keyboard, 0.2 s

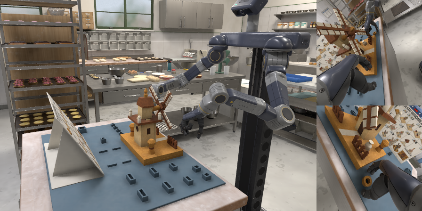R -52 525 1307, 1 100 0, -53 0 -85, 57, tips 15 11 124, 24 82 126, 6 83 125, -10 40 66, -22 39 60. L 159 427 1001, 0 100 0, 80 0 -61, 45, tips 15 -17 124, 24 -76 125, 6 -77 126, -10 -40 66, -21 -39 59. Base. Camera 1448, 0 28 96, 100 -1 0

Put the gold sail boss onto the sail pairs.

R> x11 thumb 0 9 0 index 0 -8 0 middle 1 -9 0
